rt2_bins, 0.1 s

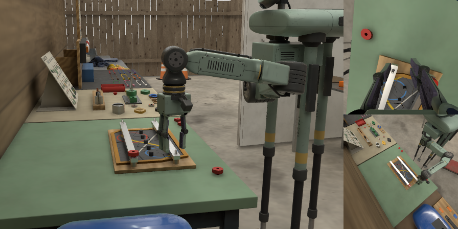R 642 357 85, 1 1 -100, 95 30 1, 48. Base. Camera 864 1446 428, -19 -96 -22, -98 19 0

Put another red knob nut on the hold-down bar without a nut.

0 111 133 128 128 129 157 154 128 128 128
